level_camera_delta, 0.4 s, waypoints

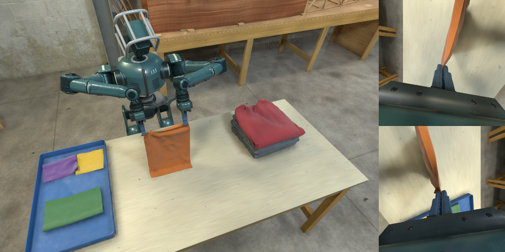R -231 834 802, 15 92 -35, 30 -38 -88, 2. L -21 834 876, 9 93 -37, -30 38 87, 2. Base. Camera 1938, 0 70 71, 100 0 0

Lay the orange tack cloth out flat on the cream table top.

R468606594512501507501 L465604591514499502498 B500500500
